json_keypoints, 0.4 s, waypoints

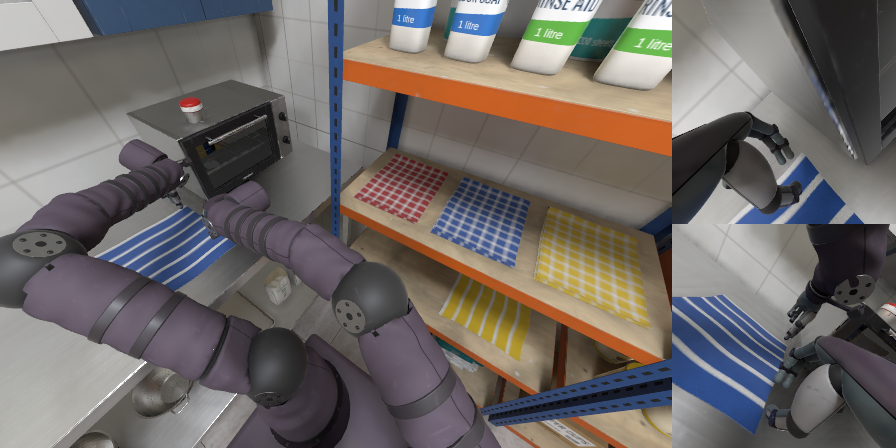R 234 612 449, -1 27 -96, -3 96 27, 31, tips 15 19 139, 24 65 140, 6 66 140, -9 32 70, -22 32 63. L 222 845 446, 0 0 -100, -20 -98 0, 31, tips 15 -19 139, 24 -65 140, 6 -65 141, -9 -32 70, -22 -32 63. Camera 35 51 1001, 55 39 -74, 58 -82 0
{"right": {"points": [234.8, 579.3, 564.8, 234.4, 587.5, 442.4, 232.8, 636.8, 456.4], "thumb": [15.3, 19.2, 139.1], "index": [23.7, 65.3, 140.2], "middle": [6.3, 65.6, 140.5], "ring": [-8.7, 32.1, 70.4], "little": [-22.2, 31.8, 62.7]}, "left": {"points": [222.5, 845.6, 566.3, 217.4, 820.4, 446.4, 227.4, 870.1, 446.2], "thumb": [15.2, -18.9, 139.3], "index": [23.6, -64.5, 140.2], "middle": [6.1, -64.8, 140.7], "ring": [-8.7, -32.2, 70.2], "little": [-22.2, -31.7, 62.9]}}

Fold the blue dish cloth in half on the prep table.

{"right": {"points": [219.9, 581.9, 526.2, 220.3, 590.7, 403.8, 218.6, 639.7, 418.0], "thumb": [15.4, 19.1, 139.1], "middle": [6.3, 66.0, 139.7], "ring": [-8.7, 32.2, 69.9], "little": [-22.2, 32.0, 62.4]}, "left": {"points": [227.6, 845.1, 525.0, 224.9, 820.4, 404.8, 230.6, 871.0, 405.1], "thumb": [15.3, -18.7, 139.3], "index": [23.6, -64.0, 139.7], "middle": [6.1, -64.9, 140.8], "ring": [-8.7, -32.2, 70.3], "little": [-22.3, -31.8, 62.4]}}
